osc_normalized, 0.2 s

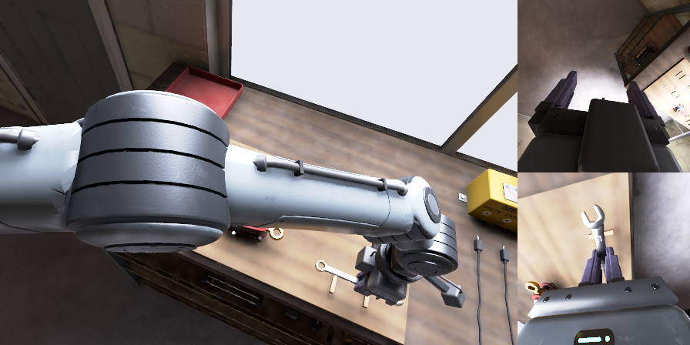R 47 -890 74, 0 0 -100, -90 44 0, 13. L 527 -7 349, 0 0 -100, 0 -100 0, 94. Camera -86 -631 632, 57 -10 -82, -5 -99 9

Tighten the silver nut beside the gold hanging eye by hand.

[-0.001, 0.001, 0.077, 0.001, 0.000, 0.111, 0.99, 0.000, 0.000, 0.000, 0.000, 0.000, 0.000, -1.00]
